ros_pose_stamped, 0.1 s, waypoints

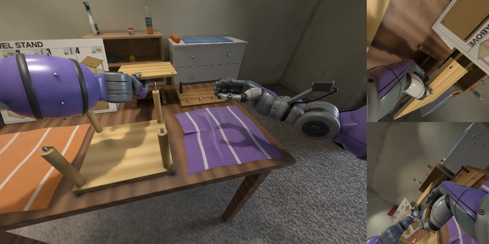R 539 -190 179, 26 97 0, 97 -26 0, 47, tips 15 16 124, 21 77 126, 4 78 126, -13 78 122. L 778 46 149, 93 -27 24, -25 0 97, 5, tips 16 -42 123, 20 -62 124, 4 -61 124, -12 -59 120. Base. Head -12 40. Camera 227 -17 350, 75 -16 -64, -21 -98 0
right_pose: {position: {x: 0.5390, y: -0.1903, z: 0.1790}, orientation: {x: -0.561, y: -0.431, z: -0.560, w: 0.431}}
right_gripper: {position: 0.0468}
right_thumb: {thumb_x: 0.0150, thumb_y: 0.0160, thumb_z: 0.1241}
right_index: {index_x: 0.0213, index_y: 0.0775, index_z: 0.1258}
right_middle: {middle_x: 0.0036, middle_y: 0.0782, middle_z: 0.1257}
right_ring: {ring_x: -0.0126, ring_y: 0.0780, ring_z: 0.1216}
left_pose: {position: {x: 0.7776, y: 0.0463, z: 0.1489}, orientation: {x: 0.507, y: 0.353, z: 0.496, w: 0.611}}
left_gripper: {position: 0.0049}
left_thumb: {thumb_x: 0.0156, thumb_y: -0.0416, thumb_z: 0.1234}
left_index: {index_x: 0.0202, index_y: -0.0618, index_z: 0.1236}
left_middle: {middle_x: 0.0039, middle_y: -0.0613, middle_z: 0.1244}
left_ring: {ring_x: -0.0122, ring_y: -0.0588, ring_z: 0.1205}
base: {forward: 0.0000, left: 0.0000, turn_left: 0.000}
head: {pan: -0.208, tilt: 0.697}

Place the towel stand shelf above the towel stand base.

right_pose: {position: {x: 0.5385, y: -0.1905, z: 0.1794}, orientation: {x: -0.556, y: -0.437, z: -0.558, w: 0.434}}
right_gripper: {position: 0.0470}
right_thumb: {thumb_x: 0.0150, thumb_y: 0.0158, thumb_z: 0.1241}
right_ring: {ring_x: -0.0125, ring_y: 0.0778, ring_z: 0.1216}
left_pose: {position: {x: 0.7734, y: 0.0462, z: 0.1715}, orientation: {x: 0.506, y: 0.364, z: 0.486, w: 0.612}}
left_gripper: {position: 0.0000}
left_thumb: {thumb_x: 0.0157, thumb_y: -0.0726, thumb_z: 0.1064}
left_index: {index_x: 0.0202, index_y: -0.0477, index_z: 0.1195}
left_middle: {middle_x: 0.0048, middle_y: -0.0532, middle_z: 0.1223}
left_ring: {ring_x: -0.0120, ring_y: -0.0563, ring_z: 0.1196}
base: {forward: -0.0003, left: 0.0003, turn_left: 0.000}
head: {pan: -0.190, tilt: 0.696}
